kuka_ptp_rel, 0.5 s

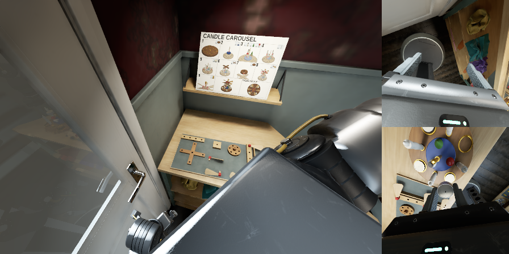R joints 27 119 -109 116 -10 1 7, 26 -644 161, 0 0 -100, -96 27 0, 36. L joints -5 5 -55 122 0 -100 60, 252 -19 60, 13 -22 -97, 7 -97 23, 110. Torso joints 902. Base. Head -38 47. Camera 113 -50 748, 54 -42 -73, -62 -79 0

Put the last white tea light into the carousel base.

R: PTP_REL {A1 7.02, A2 0.00, A3 -17.97, A4 -13.37, A5 9.40, A6 11.05, A7 -7.58}
R: GRIP(26.1)
L: PTP_REL {A1 -0.01, A2 -0.03, A3 0.04, A4 -0.20, A5 0.02, A6 0.15, A7 -0.06}
SET_torso({t1 0.9})
